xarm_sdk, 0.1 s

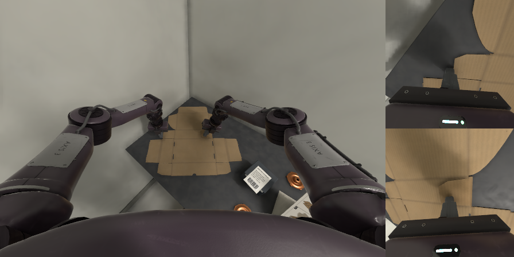R 602 -80 22, -1 33 -94, 1 -94 -33, 0. L 597 207 13, 0 2 -100, 2 -100 -2, 0. Base. Head 0 53. Camera 127 2 712, 60 0 -80, 0 -100 0
right.set_servo_cartesian([601.6, -80.2, 21.7, -160.7, 0.2, 0.4])
right.set_gripper_position(0)
left.set_servo_cartesian([596.7, 207.3, 13.2, -178.7, -0.1, 1.1])
left.set_gripper_position(0)
base.move(0.0, 0.0, 0.0)
head.move(0.0, 52.8)

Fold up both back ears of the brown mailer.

right.set_servo_cartesian([600.3, -74.8, 12.1, -160.1, 0.2, 0.6])
right.set_gripper_position(3)
left.set_servo_cartesian([598.3, 196.6, 25.1, -182.8, 0.0, 0.6])
left.set_gripper_position(39)
